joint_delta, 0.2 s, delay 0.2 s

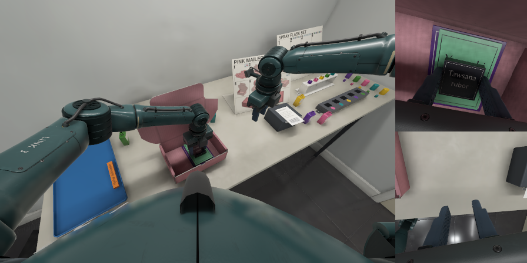R joints 106 36 -121 91 94 -72 11, 521 -228 202, 9 -14 -99, 64 -75 16, 34. L joints 72 6 -103 67 78 -70 94, 480 -1 30, 0 0 -100, 48 -88 0, 55. Torso joints 494. Base. Head 0 50. Camera 106 0 597, 64 0 -77, 0 -100 0

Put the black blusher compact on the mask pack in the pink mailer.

L499499500498499501499512 B500500500 E501500
